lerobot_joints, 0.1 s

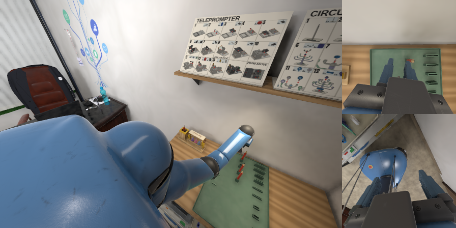R joints 0 -33 141 0 -109 0, 227 -215 848, 0 0 -100, 0 -100 0, 94. L joints 5 46 60 -4 -78 8, 783 300 964, 47 12 -88, 24 -97 0, 28. Torso joints 667. Base. Head 60 35. Camera 74 76 1610, 41 71 -57, 87 -50 0
{"right_j1.pos": -0.4, "right_j2.pos": -32.8, "right_j3.pos": 141.3, "right_j4.pos": -0.1, "right_j5.pos": -108.5, "right_j6.pos": 0.4, "right_grip.pos": 100, "left_j1.pos": 5.5, "left_j2.pos": 46.0, "left_j3.pos": 60.5, "left_j4.pos": -4.5, "left_j5.pos": -77.8, "left_j6.pos": 8.5, "left_grip.pos": 30, "t1.pos": 666.7, "forward.pos": 0.0, "left.pos": 0.0, "turn_left.pos": 0.0, "pan.pos": 60.1, "tilt.pos": 35.0}

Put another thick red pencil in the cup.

{"right_j1.pos": -0.5, "right_j2.pos": -32.9, "right_j3.pos": 141.3, "right_j4.pos": -0.1, "right_j5.pos": -108.5, "right_j6.pos": 0.5, "right_grip.pos": 100, "left_j1.pos": 2.7, "left_j2.pos": 48.0, "left_j3.pos": 54.4, "left_j4.pos": -4.1, "left_j5.pos": -72.7, "left_j6.pos": 8.2, "left_grip.pos": 30, "t1.pos": 666.7, "forward.pos": 0.0, "left.pos": 0.0, "turn_left.pos": 0.0, "pan.pos": 60.1, "tilt.pos": 35.0}
